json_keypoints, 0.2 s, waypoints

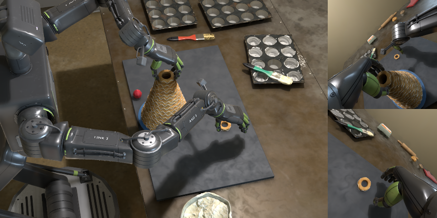R 686 -137 871, 3 0 -100, 100 0 3, 63, tips 15 8 125, 21 86 125, 4 87 125, -13 87 122, -28 89 109. L 483 -2 1047, 2 0 -100, -99 10 -2, 50, tips 15 -15 124, 21 -79 126, 4 -80 125, -12 -74 122, -27 -76 109. Base. Camera 202 -1134 2288, 15 62 -77, 97 -23 0
{"right": {"points": [682.6, -136.7, 990.6, 643.9, -137.0, 869.6, 727.3, -136.8, 871.7], "thumb": [14.9, 7.8, 124.5], "index": [21.3, 85.8, 125.1], "middle": [4.2, 86.6, 125.3], "ring": [-12.8, 87.4, 121.6], "little": [-27.8, 88.8, 109.2]}, "left": {"points": [480.5, -2.3, 1167.4, 448.2, 1.0, 1046.7, 517.4, -5.9, 1048.1], "thumb": [14.6, -14.9, 124.3], "index": [21.2, -79.0, 125.6], "middle": [4.0, -80.2, 125.4], "ring": [-12.0, -74.0, 121.7], "little": [-27.5, -76.1, 109.2]}, "base": [0.0, 0.0, 0.000]}

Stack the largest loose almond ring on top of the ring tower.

{"right": {"points": [683.8, -137.6, 990.4, 644.5, -138.2, 869.6, 727.9, -137.3, 871.3], "thumb": [15.0, 7.5, 124.5], "index": [21.3, 86.0, 125.1], "middle": [4.1, 86.7, 125.3], "ring": [-12.8, 87.2, 121.6], "little": [-27.8, 88.7, 109.2]}, "left": {"points": [479.8, -2.8, 1167.1, 448.0, 0.8, 1046.4, 517.1, -6.1, 1048.0], "thumb": [14.6, -14.3, 124.3], "index": [21.2, -80.5, 125.6], "middle": [4.0, -81.2, 125.9], "ring": [-12.0, -74.9, 121.7], "little": [-27.4, -77.0, 109.2]}, "base": [-0.2, 0.0, 0.000]}
